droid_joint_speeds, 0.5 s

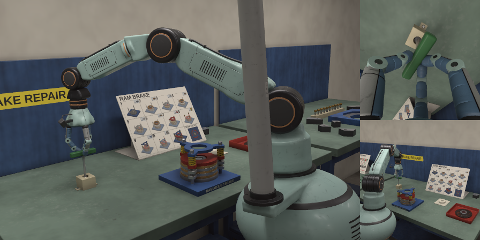R joints -21 51 56 -1 68 30, 603 241 132, -2 2 -100, 99 -15 -2, 10, tips 0 -20 147, 7 7 143, -5 7 143. Torso joints 307. Base. Camera -452 895 491, 66 -72 -21, -74 -67 -3

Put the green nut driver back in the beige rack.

[0.00, 0.01, -0.01, 0.00, 0.00, 0.00, 0.86, 0.000, -0.076, 0.039, 0.018, 0.044, 0.016, -0.019, 0.049, 0.019, 0.000, 0.000, 0.000, 0.000]
